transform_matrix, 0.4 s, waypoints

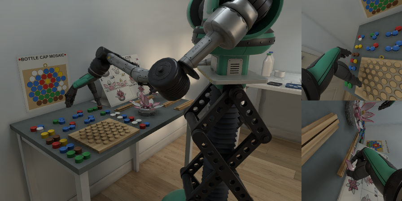R 267 -526 49, 54 -41 -74, 61 80 0, 13, tips 15 27 124, 15 66 125, 6 43 71, -10 40 64, -21 40 58. L 549 14 166, 0 0 -100, -100 0 0, 96, tips 15 12 123, 21 -106 124, 4 -106 125, -13 -107 122, -28 -104 102. Base. Camera 279 882 476, 0 -95 -32, -100 0 1
right matrix: -0.586 0.606 0.537 0.267 0.446 0.795 -0.411 -0.526 -0.677 -0.002 -0.736 0.049; gripper: 0.013; thumb: 0.015 0.027 0.124; index: 0.015 0.066 0.125; middle: 0.006 0.043 0.071; ring: -0.010 0.040 0.064; little: -0.021 0.040 0.058
left matrix: 0.000 -1.000 -0.003 0.549 -1.000 0.000 0.000 0.014 0.000 0.003 -1.000 0.166; gripper: 0.096; thumb: 0.015 0.012 0.123; index: 0.021 -0.106 0.124; middle: 0.004 -0.106 0.125; ring: -0.013 -0.107 0.122; little: -0.028 -0.104 0.102
base: 0.000 0.000 0.000

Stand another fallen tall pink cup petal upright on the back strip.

right matrix: -0.424 0.861 0.281 0.272 0.721 0.509 -0.471 -0.526 -0.548 0.003 -0.836 0.055; gripper: 0.009; thumb: 0.015 0.029 0.124; index: 0.016 0.063 0.126
left matrix: 0.001 -1.000 -0.001 0.549 -1.000 -0.001 0.001 0.014 -0.001 0.001 -1.000 0.166
